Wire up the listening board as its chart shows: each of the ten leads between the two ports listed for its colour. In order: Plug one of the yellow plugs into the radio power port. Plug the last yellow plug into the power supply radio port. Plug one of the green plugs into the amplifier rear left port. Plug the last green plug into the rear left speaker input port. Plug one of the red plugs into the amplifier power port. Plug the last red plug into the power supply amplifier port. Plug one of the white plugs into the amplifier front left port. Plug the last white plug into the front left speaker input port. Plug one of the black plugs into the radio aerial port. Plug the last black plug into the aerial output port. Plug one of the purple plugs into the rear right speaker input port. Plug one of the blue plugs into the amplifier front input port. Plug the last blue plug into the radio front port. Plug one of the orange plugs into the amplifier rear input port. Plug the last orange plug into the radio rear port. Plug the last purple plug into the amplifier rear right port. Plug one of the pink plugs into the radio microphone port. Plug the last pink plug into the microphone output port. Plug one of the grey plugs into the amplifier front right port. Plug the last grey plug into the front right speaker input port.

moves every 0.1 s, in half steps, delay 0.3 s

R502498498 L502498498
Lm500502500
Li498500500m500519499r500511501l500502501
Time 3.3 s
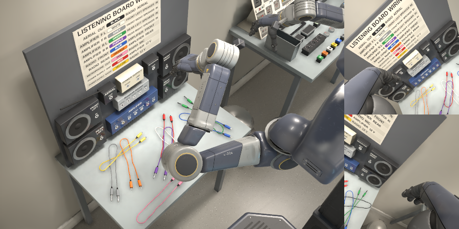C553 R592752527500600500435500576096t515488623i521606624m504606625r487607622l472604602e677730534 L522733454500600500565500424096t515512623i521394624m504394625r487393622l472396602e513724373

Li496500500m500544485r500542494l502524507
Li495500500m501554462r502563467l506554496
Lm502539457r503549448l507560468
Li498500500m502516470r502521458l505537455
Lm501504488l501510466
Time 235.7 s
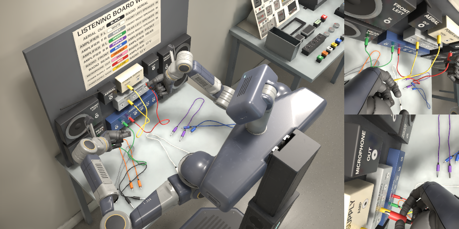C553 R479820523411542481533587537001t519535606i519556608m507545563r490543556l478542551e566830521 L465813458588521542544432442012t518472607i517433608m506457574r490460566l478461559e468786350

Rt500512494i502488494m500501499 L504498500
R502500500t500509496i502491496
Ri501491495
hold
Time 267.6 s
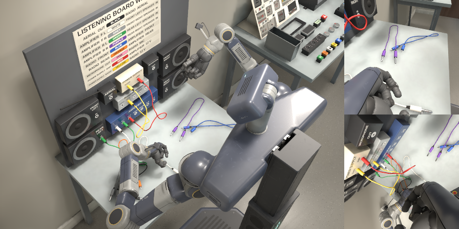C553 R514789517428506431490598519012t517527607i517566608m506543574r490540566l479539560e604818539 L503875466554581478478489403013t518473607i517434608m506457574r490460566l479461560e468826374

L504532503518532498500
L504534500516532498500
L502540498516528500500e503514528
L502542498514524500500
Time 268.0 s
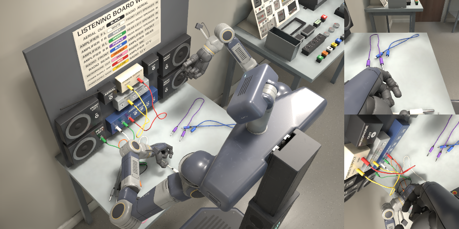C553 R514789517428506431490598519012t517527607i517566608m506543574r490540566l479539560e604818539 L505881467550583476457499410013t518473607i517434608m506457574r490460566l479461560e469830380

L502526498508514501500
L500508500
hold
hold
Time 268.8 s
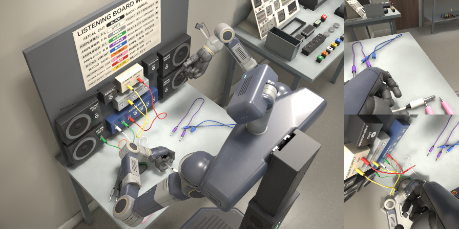C553 R514789517428506431490598519012t517527607i517566608m506543574r490540566l479539560e604818539 L506890468545586475440508420013t518473607i517434608m506457574r490460566l479461560e470834386

L508528497
L502518498
L500510498
hold
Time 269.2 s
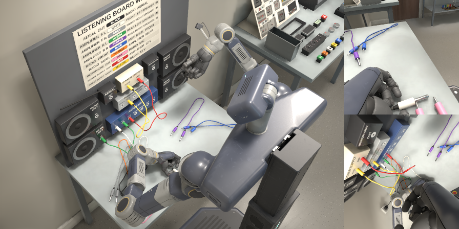C553 R514789517428506431490598519012t517527607i517566608m506543574r490540566l479539560e604818539 L512899466541586469441500419013t518473607i517434608m506457574r490460566l479461560e472836388

hold
hold
Lt500499500i500501500
Lt500495500i501505500
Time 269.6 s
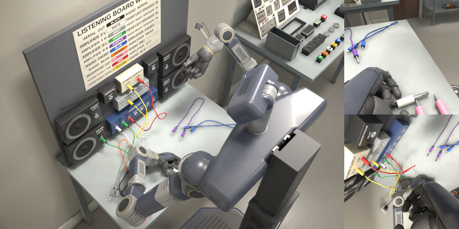C553 R514789517428506431490598519012t517527607i517566608m506543574r490540566l479539560e604818539 L512900466541586470441500419013t518473607i518434608m506457574r490460566l479461560e473837388

hold
Li500505500
Lt499498500i500505500
Lt499498500i500505500
Lt499498500i500505500
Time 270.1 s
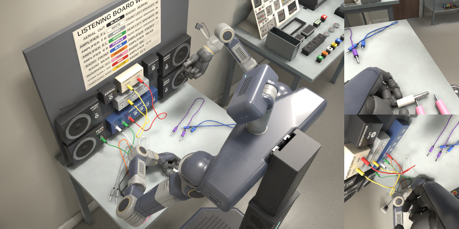C553 R514789517428506431490598519012t517527607i517566608m506543574r490540566l479539560e604818539 L512900466541586470441500419007t518469607i518438608m506457574r490460566l479461560e473837388

Li500499500
Lt500494497i501507497m500500499r500500499l500500499
Lt501487493i503513493m500500497r500500497l500500497
Lt502483490i504517489l501500497
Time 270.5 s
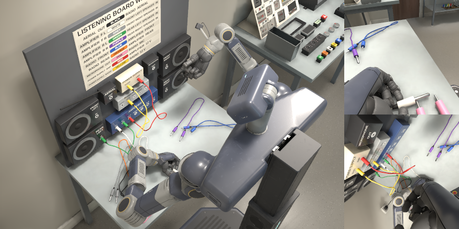C553 R514789517428506431490598519012t517527607i517566608m506543574r490540566l479539560e604818539 L512900466541586470441500419003t518467607i518442608m507457574r490460566l479461560e473837388

Lt501485492i503515491m500500497r500500497
Lt501489495i502511495m500500497r500500497l501499497
Lt501492496i502509496m500500497
Lt501490495i502511494m500500497r500500497l500500498
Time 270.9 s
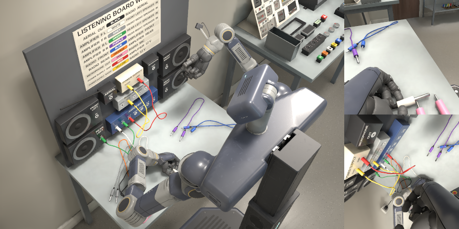C553 R514789517428506431490598519012t517527607i517566608m506543574r490540566l479539560e604818539 L512900466541586470441500419000t518465606i519444607m507457571r490460563l479461557e473837388

Lt501488494i502512493m500500497r500500497l500500498
Lt500491496i501509495m500500497l500500498
Lt501490495i501510494m500500497r500499498l500499498
Lt501488494i501512493m500499498r500499498
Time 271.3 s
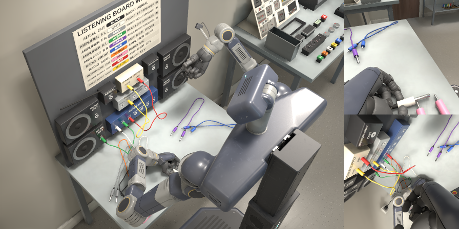C553 R514789517428506431490598519012t517527607i517566608m506543574r490540566l479539560e604818539 L512900466541586470441500419000t518466606i519444608m507457567r490460560l479461554e473837388

Lt502486492i503514492l500499499
L500486498t502484491i503515491m500499499r499499499l500499499e492490501
L500470498t502482490i504517489m500499499e488484497
L502456498495490495500t502485492i503514491r500499499l500499499e489486489
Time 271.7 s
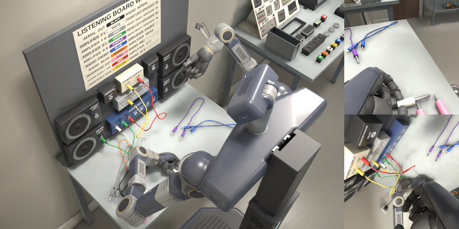C553 R514789517428506431490598519012t517527607i517566608m506543574r490540566l479539560e604818539 L512900466541586470441500419001t518466606i519444608m507456564r490459557l479460552e473837388

L502448498491480489500t501490495i502510495m500499499r500499499
L500448498488474485500t501492496i502509496r500499499
L500450498486470484500r500499499
L498450496486468484500r500499500
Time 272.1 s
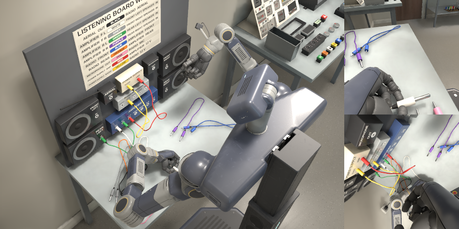C553 R514789517428506431490598519012t517527607i517566608m506543574r490540566l479539560e604818539 L512892466546583470447499415001t518466606i519444608m507455562r490458556l478458551e471834385

L493452495486468484500e502490466
L489454489486468484500e504488463
L482458484486468484500e505490459
L480460482486470482500
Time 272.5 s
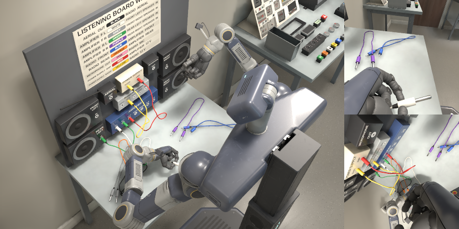C553 R514789517428506431490598519012t517527607i517566608m506543574r490540566l479539560e604818539 L512882466561575474465496406002t517466606i520444608m507454562r490457556l478458551e471834380

L478460481486470482500
L476460481486468484500
L475462479486468484500
L475462479486470484500
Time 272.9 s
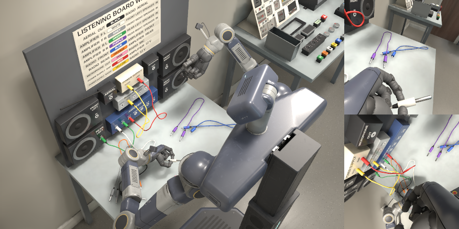C553 R514789517428506431490598519012t517527607i517566608m506543574r490540566l479539560e604818539 L508872463575564483487488402002t517466606i520444608m507454562r490457556l478458551e473831371

L475462479486470484500e511480460
L475464479486470484500e511478460
L475464479486468482500e514478462
L473462479486468484500e516480462
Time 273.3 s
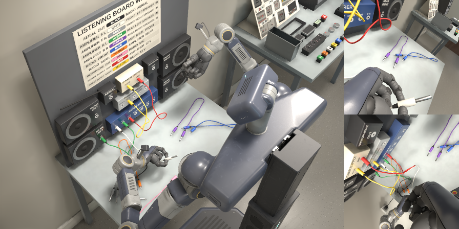C553 R514789517428506431490598519012t517527607i517566608m506543574r490540566l479539560e604818539 L503863459585553496509478403002t517466606i520444608m507454562r490457556l478458551e476829360

L473462479486470484500e516478464
L474464481486470484500
L474464481486468484500
L472464481486468484500
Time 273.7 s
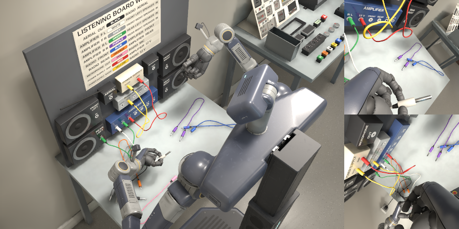C553 R514789517428506431490598519012t517527607i517566608m506543574r490540566l479539560e604818539 L497855455590542512528465411002t517466606i520444608m507454562r490457556l478458551e480824351

L472464483486470484500
L470464485486470482500
L468466488486468482500
L467466492486470484500e500462482
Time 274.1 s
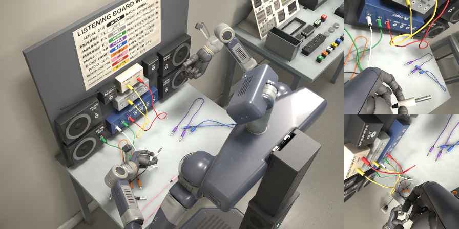C553 R514789517428506431490598519012t517527607i517566608m506543574r490540566l479539560e604818539 L490846452589531532544450426002t517466606i520444608m507454562r490457556l478458551e484817342

L465466496486470484500e496458482
L464470500486468484500e493460489
L464472504486468484500e491462493
L463476508486470484500e484460500
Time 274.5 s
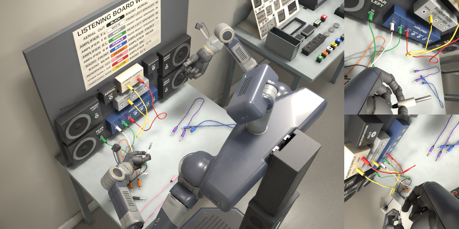C553 R514789517428506431490598519012t517527607i517566608m506543574r490540566l479539560e604818539 L483839451584525547552438441002t517466606i520444609m507454562r490457556l478458551e486812338

L461480513486470484500e479460507
L460484519486468484500e475458511
L463486525486468484500e470454518
L465492528486468484500e468452520
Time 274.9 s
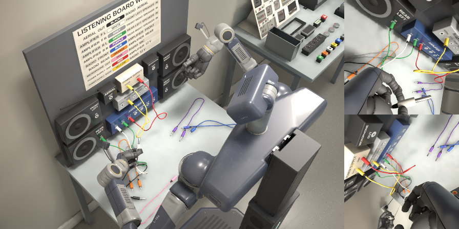C553 R514789517428506431490598519012t517527607i517566608m506543574r490540566l479539560e604818539 L474834453574521564555426461002t517466606i520444609m507454562r490457556l478458551e483802336

L467496530486468484500e467452526
L468498532486468484500e465452530
L468498534486468484500e465446541
L468498534486468484500
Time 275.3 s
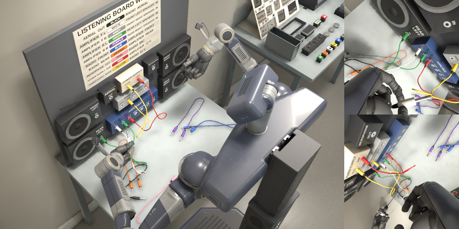C553 R514789517428506431490598519012t517527607i517566608m506543574r490540566l479539560e604818539 L465831459559520578551416483002t517466606i520444609m507454562r490457556l478458551e477793340

L468498532486468484500
L468498532486468486500
L468500534486468484500
L468500536486468484500e472464556
